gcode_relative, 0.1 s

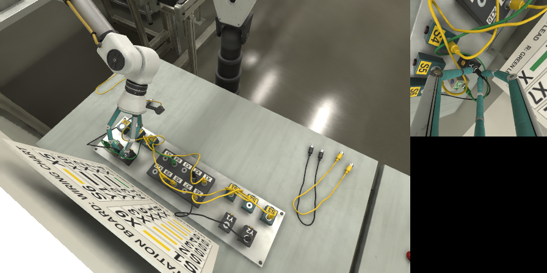R 662 -112 84, 67 -6 -74, 74 -2 67, 19, tips 0 -22 199, 7 10 200, -9 10 201. Base. Camera 772 259 688, -40 -22 -89, -45 89 -2

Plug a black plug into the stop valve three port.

G91 G1 X1.4 Y-0.3 Z2.0 A0.0 B0.0 C0.0 S4.2
